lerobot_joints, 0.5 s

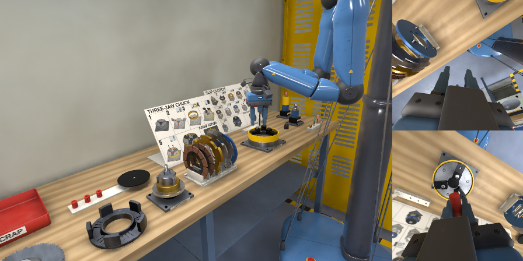R joints -30 0 111 0 -111 -162, 379 -44 201, 0 0 -100, -20 98 0, 22. L joints 3 -13 127 0 -113 -72, 340 229 218, 1 0 -100, -93 -36 -1, 38. Torso joints 844. Base. Camera 166 1216 533, 40 -86 -33, -91 -40 -7
{"right_j1.pos": -29.9, "right_j2.pos": -0.3, "right_j3.pos": 111.3, "right_j4.pos": 0.0, "right_j5.pos": -111.0, "right_j6.pos": -161.9, "right_grip.pos": 24, "left_j1.pos": 2.9, "left_j2.pos": -13.2, "left_j3.pos": 127.1, "left_j4.pos": 0.0, "left_j5.pos": -113.5, "left_j6.pos": -72.0, "left_grip.pos": 40, "t1.pos": 844.2, "forward.pos": 0.0, "left.pos": 0.0, "turn_left.pos": 0.0}

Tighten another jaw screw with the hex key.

{"right_j1.pos": -29.9, "right_j2.pos": 1.0, "right_j3.pos": 107.9, "right_j4.pos": -0.1, "right_j5.pos": -108.6, "right_j6.pos": -160.9, "right_grip.pos": 0, "left_j1.pos": 2.8, "left_j2.pos": -13.2, "left_j3.pos": 127.2, "left_j4.pos": 0.0, "left_j5.pos": -113.5, "left_j6.pos": -71.9, "left_grip.pos": 40, "t1.pos": 844.2, "forward.pos": 0.0, "left.pos": -0.1, "turn_left.pos": 0.0}
